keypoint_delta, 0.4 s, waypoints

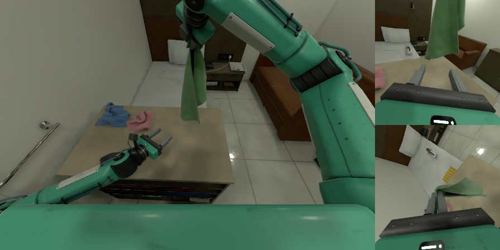R 15 157 508, -6 72 69, 66 54 -51, 5. L -111 487 348, 57 18 80, 81 2 -58, 62. Base. Head 0 50. Camera 1505, 0 77 64, 100 0 0

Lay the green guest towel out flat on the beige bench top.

R496482522516517484502512482 L516504491493476518477479510 B500500500
